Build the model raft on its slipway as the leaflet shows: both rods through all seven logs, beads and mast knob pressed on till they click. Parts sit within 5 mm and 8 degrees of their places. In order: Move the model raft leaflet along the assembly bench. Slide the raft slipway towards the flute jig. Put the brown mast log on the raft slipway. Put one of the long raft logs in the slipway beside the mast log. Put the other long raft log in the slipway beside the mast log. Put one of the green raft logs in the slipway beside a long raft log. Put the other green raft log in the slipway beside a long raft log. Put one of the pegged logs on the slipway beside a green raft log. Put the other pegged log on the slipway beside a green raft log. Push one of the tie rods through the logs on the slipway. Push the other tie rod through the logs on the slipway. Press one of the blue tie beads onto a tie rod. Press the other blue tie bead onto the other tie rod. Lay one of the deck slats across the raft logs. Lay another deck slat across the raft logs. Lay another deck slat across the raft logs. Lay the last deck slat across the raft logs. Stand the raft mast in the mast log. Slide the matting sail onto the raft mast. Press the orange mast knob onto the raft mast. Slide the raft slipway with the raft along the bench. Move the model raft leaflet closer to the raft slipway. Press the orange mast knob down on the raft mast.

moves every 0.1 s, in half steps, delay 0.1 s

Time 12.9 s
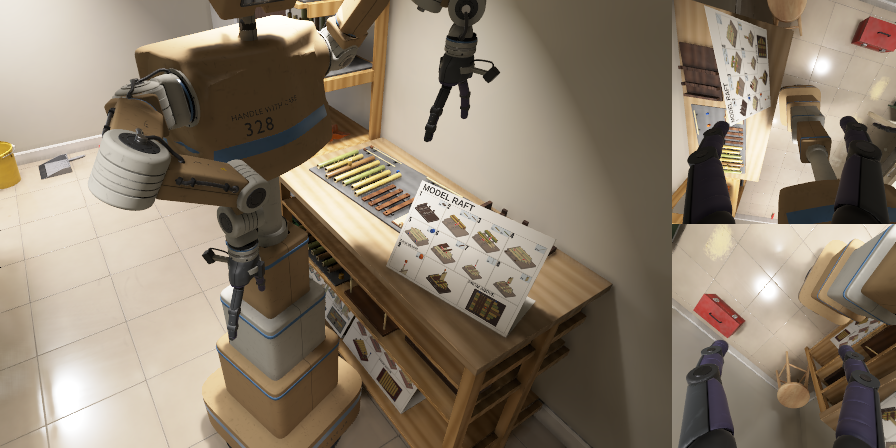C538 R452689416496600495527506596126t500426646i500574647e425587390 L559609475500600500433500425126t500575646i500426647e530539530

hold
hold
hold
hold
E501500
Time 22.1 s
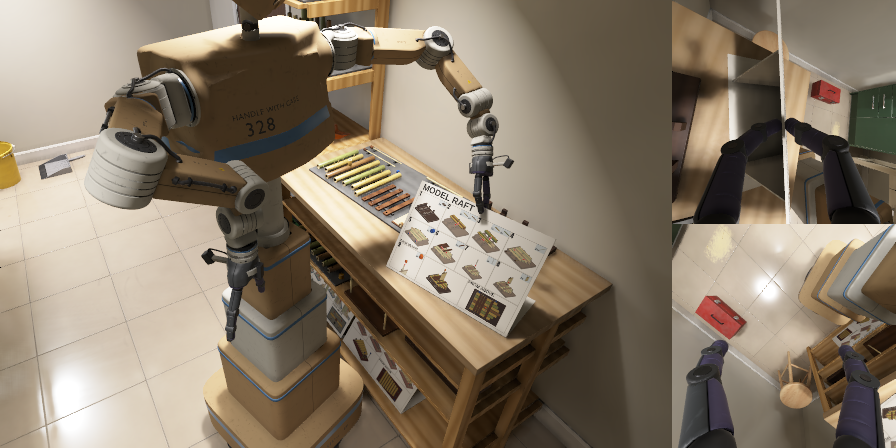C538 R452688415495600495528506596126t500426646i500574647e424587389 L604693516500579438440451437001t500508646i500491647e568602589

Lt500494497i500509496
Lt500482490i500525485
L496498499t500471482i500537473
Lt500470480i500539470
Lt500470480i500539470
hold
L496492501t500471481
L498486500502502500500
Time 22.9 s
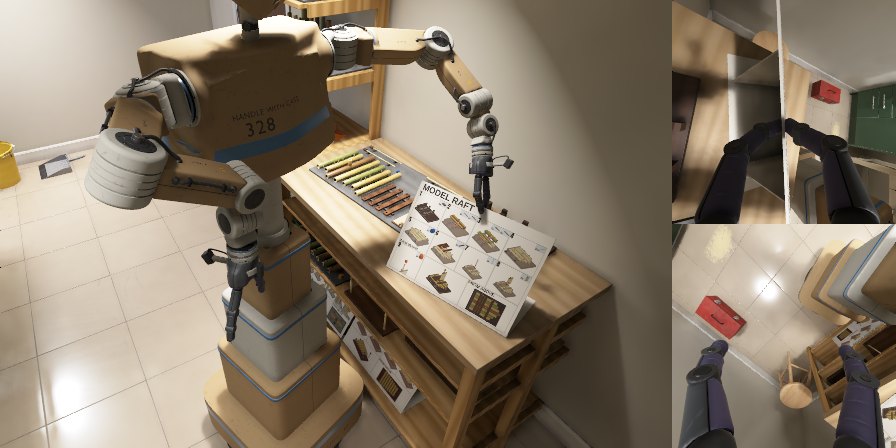C538 R452689415495600495528506596126t500426646i500574647e424587389 L604693516500579438440451437000t500506645i500493646e568602589

L498478500
L496470501
L496460501
L496452499
L498446498500500500500
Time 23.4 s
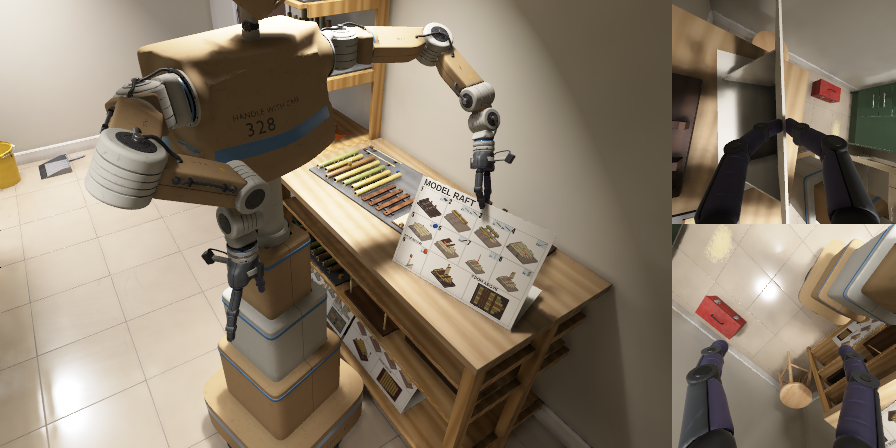C538 R452688415495600495528506596126t500426646i500574647e424587389 L604688516499579439439451437000t500506645i500493646e568600591

L496446499
L496444499
L496446501
L496448501
L496454501
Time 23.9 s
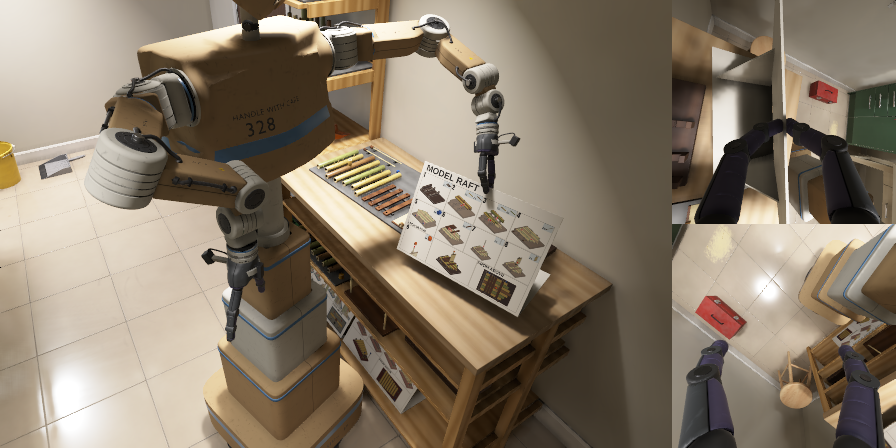C538 R452689415495600495528506596126t500426646i500574647e424587389 L604673516500579439439452437000t500506645i500494646e565594596

L496466499
hold
hold
hold
L496494501
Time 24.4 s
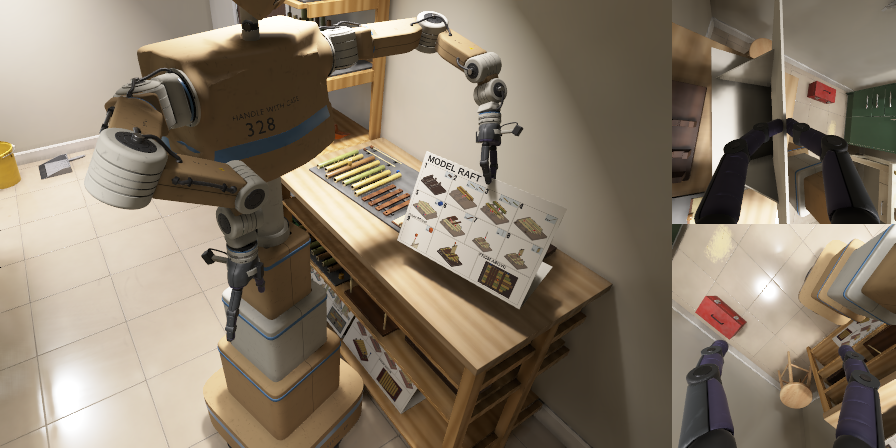C538 R452689415495600495528506596126t500426646i500574647e424587389 L604668516500579439439452437000t500506645i500494646e565593596

hold
L499494494500494500500
L502494486500486500500
L502496477500480500500e506494491
L503496473498474500500
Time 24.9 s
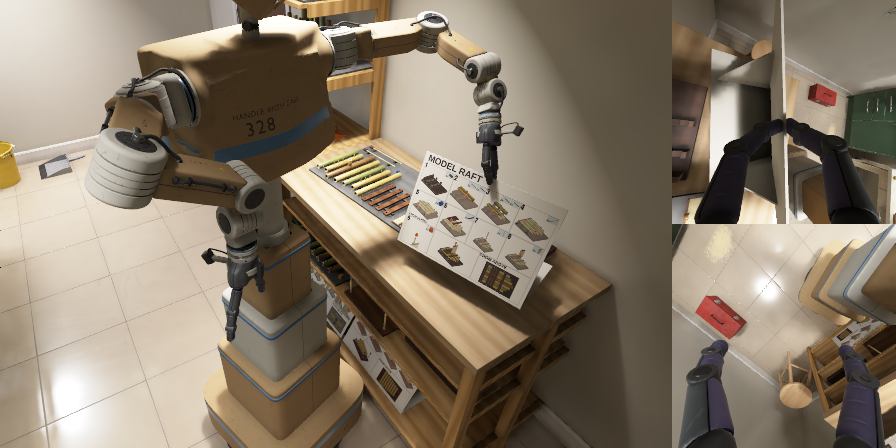C538 R452688415495600495528506596126t500426646i500574647e424587389 L605668514503580440443452433000t500506645i500494646e566593595

L507494470498470498500
L507496470500470498500
L507494468500470500500
L507496468500470500500
L507496468500468498500
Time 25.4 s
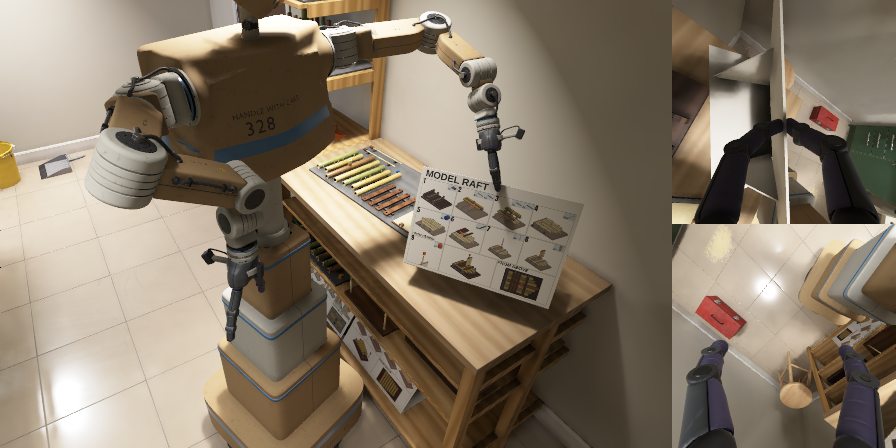C538 R452688415495600495528506596126t500426646i500574647e424587389 L608668506519580443463452421000t500506645i500494646e568593591

L506494466498468498500
L507494468498470500500
L507496468500470500500
L508496466500468500500
L507496468500470498500e514492443
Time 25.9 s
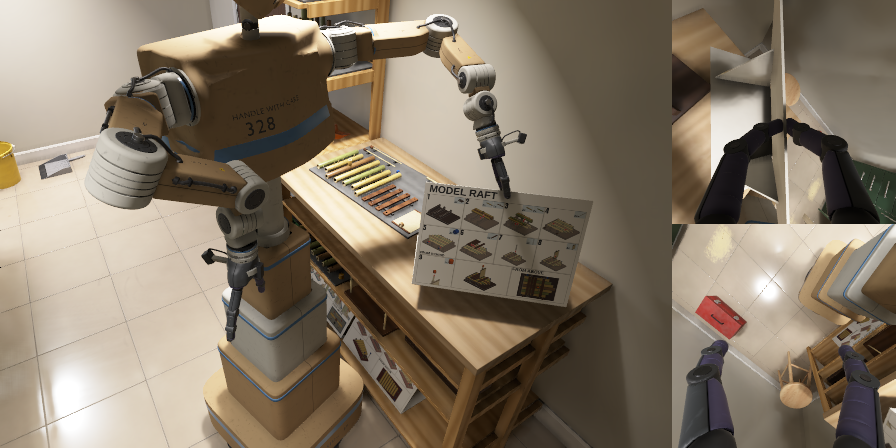C538 R452688415495600495528506596126t500426646i500574647e424587389 L611668498534579449485451414000t500506645i500494646e570592583

L507496468500470498500
L507494468500470500500
L507494468500470500500
L509494468500468498500
L509496468500468500500
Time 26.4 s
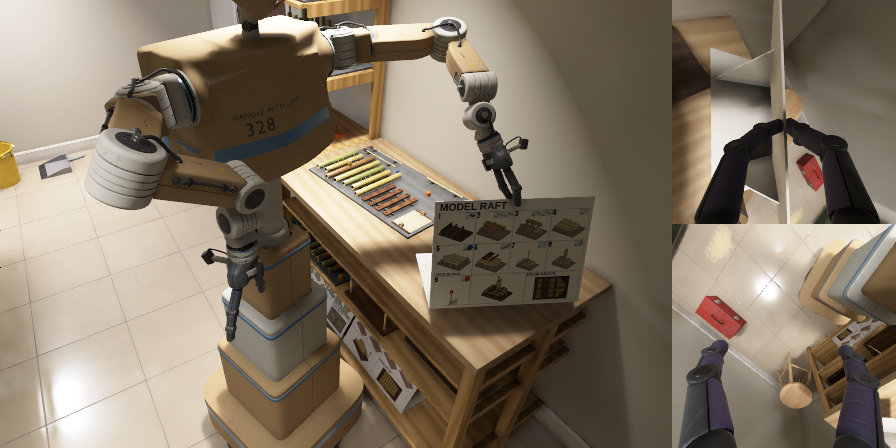C538 R452688415495600495528506596126t500426646i500574647e424587389 L614669489546579461510451413000t500506645i500494646e573591568

L507496468502470500500
L506496466500470498500
L507494468500470498500
L507494470500470500500
L507496472500474500500
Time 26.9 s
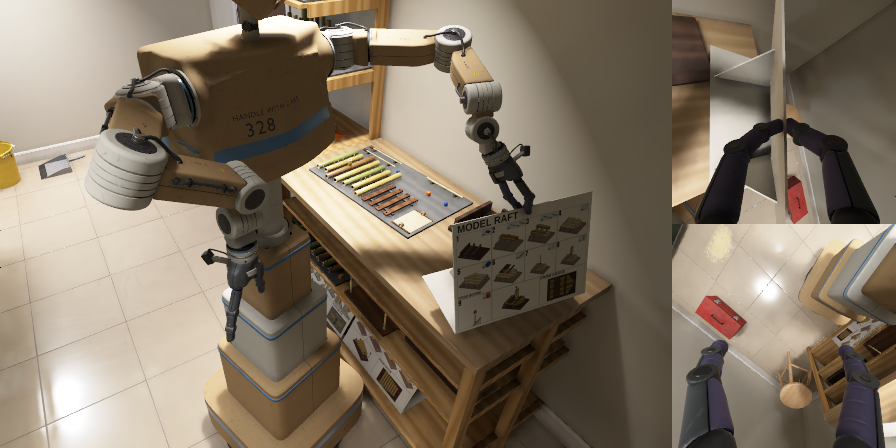C538 R452689415495600495528506596126t500426646i500574647e424587389 L618669481556579475534451419000t500506645i500494646e572592549

L504496479500480498500
L502494486500486498500
L499494494500492498500
hold
hold
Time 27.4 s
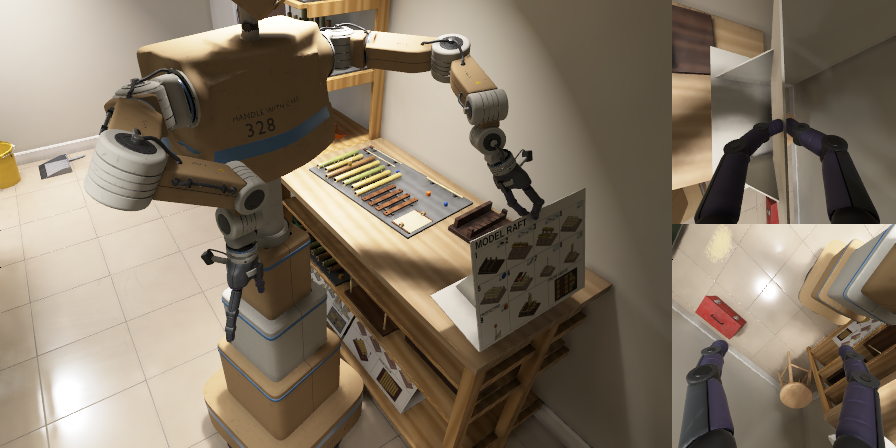C538 R452689415495600495528506596126t500426646i500574647e424587389 L619669475559579485547451426000t500506645i500494646e568593536

hold
L496496503
L499506496
L507522484
L514538475
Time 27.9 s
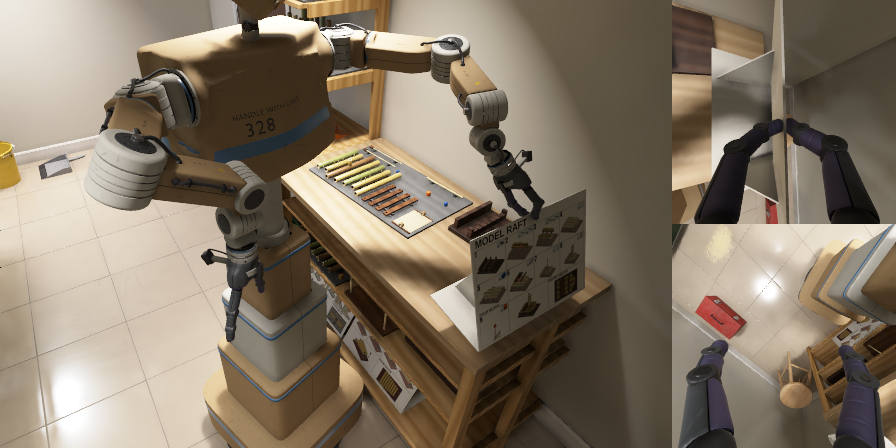C538 R452689415495600495528506596126t500426646i500574647e424587389 L620669475559579485546451426000t500506645i500494646e568594535

L517550469
L515550469
L511536480
L505526491
L500520498
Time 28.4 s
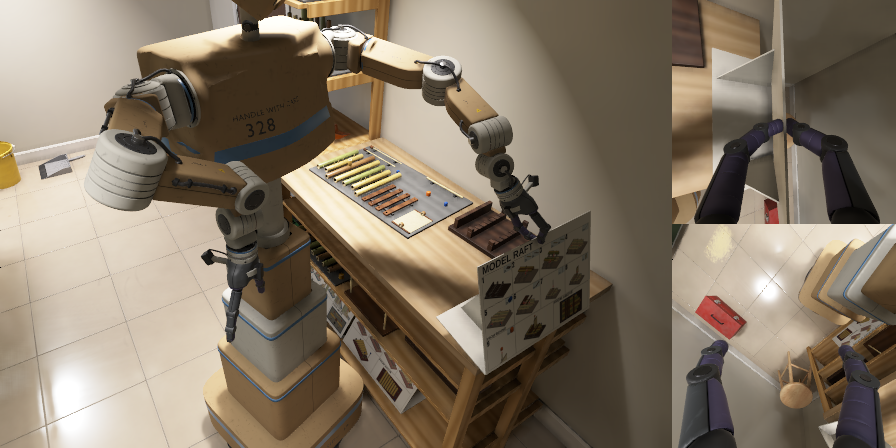C538 R452689415495600495528506596126t500426646i500574647e424587389 L624682467559579486547452426000t500506645i500494646e561604524

L496518503
L497516505
L494516509
L491510516
L488508522
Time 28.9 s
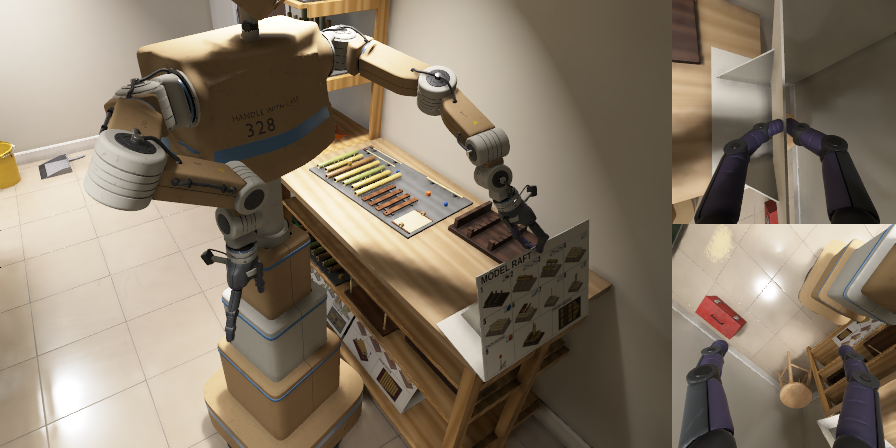C538 R452689415495600495528506596126t500426646i500574647e424587389 L624689468560579485546451426000t500506645i500494646e560608523

L486508525
L486508525
L486508525
L486510525
L488510524
